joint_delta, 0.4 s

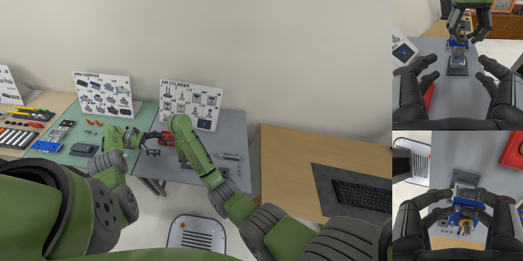R joints -42 22 11 83 113 156 140, 431 123 149, 0 0 -100, 97 26 0, 11, tips 18 -14 130, 18 13 130, -18 14 130, -18 -14 130. L joints 39 17 44 9 134 -165 41, 461 259 160, 0 -97 -26, -100 0 0, 72, tips 18 44 147, 18 -44 147, -18 -43 147, -18 44 146. Torso joints 813. Base. Camera 106 13 830, 58 8 -81, 14 -99 0

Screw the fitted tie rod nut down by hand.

R498489510503501496453504t500499500i500502500m500502500r500498500 L500498502500500500500499t500500500i500500500m500500500r500500501 B500500500
